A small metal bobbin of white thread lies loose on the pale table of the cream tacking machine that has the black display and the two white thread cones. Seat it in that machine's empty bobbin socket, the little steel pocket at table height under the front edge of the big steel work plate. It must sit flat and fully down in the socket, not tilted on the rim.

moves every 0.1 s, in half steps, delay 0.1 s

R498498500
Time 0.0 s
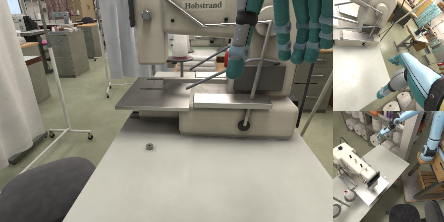C525 R527516325500600500579500561096t515488623i521606624m504606625r487607622l472604602e436425256

Rm500498500
Ri498500500m500481499r500489501l500498501
Ri496500500m500456485r500458494l502476507
Ri495500500m502446462r502437467l506446496
Rm502460457r503451448l507440468
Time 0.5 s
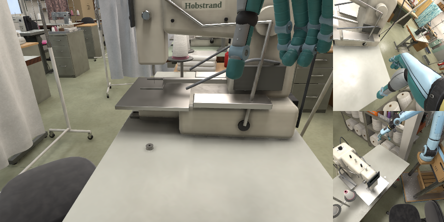C525 R527516325500600500579500561085t515488623i518605624m504571616r487575620l473588608e436425256

Ri498500500m502484470l505463455
Rl501490466
Rm500499494l500500486
Ri499500500m500500496r500500495l500501494
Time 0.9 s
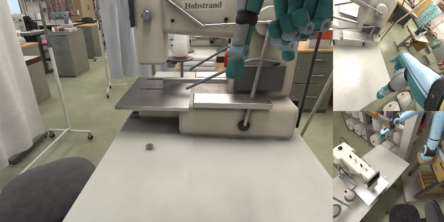C525 R527516325500600500579500561072t515488623i515605624m506544578r490540571l478538564e436425256

R486506512496500500500t500503501i500496501m500500497
R468518530488498502500t500507502i500493502
R451532553480496502500t500510501i500491501
R439540567472496504500t500511500i500490500e483478604
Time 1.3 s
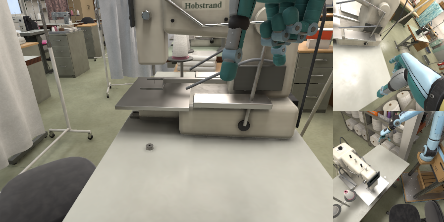C525 R524518328499600496579503561065t515492624i515600625m506544575r490540566l479539560e435424258

R433544573466496502500t500509499i500490496e495486596
R433542573464496502500t500509495i500490491e513496576
R435542571462494500500t500510488i500491487e537504552
R431546573462494496500t501511484i501491486e560514539
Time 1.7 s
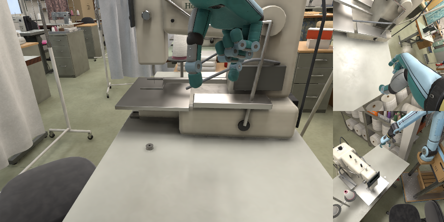C525 R513526339498597477577516561043t515507622i515584619m506544575r490540566l479539560e434421274

R423552579460492490500t500508487i501491491e586524537
R417558585464488484500t500506493i501496496e589528553
R415562589468484478500i500497500e581530575
R415562589478478474500t500504499i500497500e561528589
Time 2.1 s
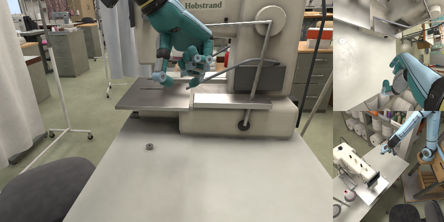C525 R501535351504590456575526561027t516517607i516575607m506544575r490540566l479539560e446424281

R415562585488472470500t500502500i500498500e547528594
R421558581498468470500t501507499i501493498m500500498r500501498l500500498e527522592
R427556575502466470500t500501500i500499500m500500499r500501500l501500500
R431554571506466474500t500501500i500498500
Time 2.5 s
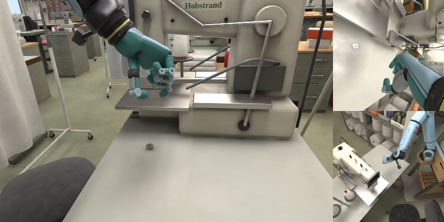C525 R488545364526584452569518570020t516522606i517570607m506544573r490540565l478539559e455429296

R433554567510464476500i499502501m500500501r500500501l500500501
R437552561510466480500
R439550557510470482500i500502500
R443542551508476486500i500501500e531546574
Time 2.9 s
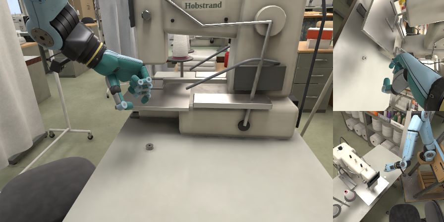C525 R478554376546581463555506583021t516522606i517571608m506544574r490540566l479539560e459434310

R450534545506480488500
R466522528
hold
R492502504502498500500
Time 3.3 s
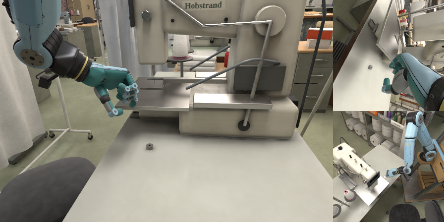C525 R471560383555579471546501589021t516522606i517572608m506544574r490540566l479539560e463441322

hold
hold
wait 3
R500496498
hold
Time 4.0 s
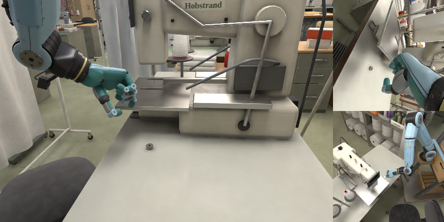C525 R471560384554579472546500589021t516522606i517572608m506544574r490540566l479539560e463442323

hold
R498498498
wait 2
R512526486498496496500
R524554476496492492500
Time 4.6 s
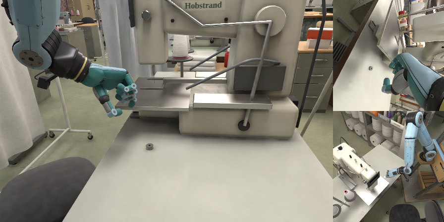C525 R471560384554579472546500589021t516522606i517572608m506544574r490540566l479539560e463441322

R534580472494488486500
R534586480494484482500
R530582490494482478500
R524572500494480478500
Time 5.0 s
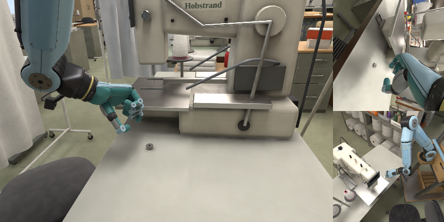C525 R476571380561574473541500591021t516522606i517572608m506544574r490540566l479539560e470450329

R518556506494482478500
R514544510494482480500
R510534512494484482500
R508528514494486484500
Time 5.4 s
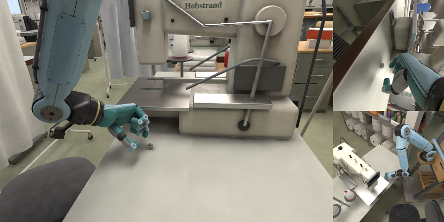C525 R480581381572565477530499595021t516522606i517572608m506544574r490540566l479539560e475462339

R506524516496488486500
R506522520496492490500
R510518518498494494500
R516514514
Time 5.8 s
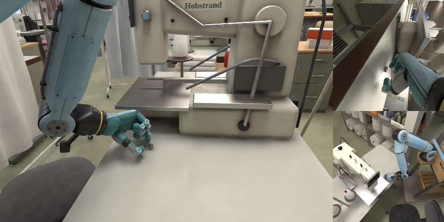C525 R482586384579558481523500597021t516522606i517572608m506544574r490540566l479539560e476468345

R518510508
R516506504
R510504500
hold
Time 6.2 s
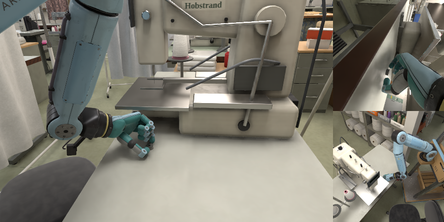C525 R485588386580557482522500598021t516522606i517572608m506544574r490540566l479539560e477471346

hold
hold
Rt501501500i500498500
Rt501505500i500495500
Ri501495500
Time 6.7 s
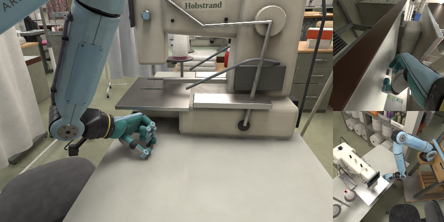C525 R486588386580557482522500598020t516523606i517571608m506544574r490540566l479539560e477471345

Ri501495500
Ri501495500
Rt500501500i500495500
Rt500502500i500495500
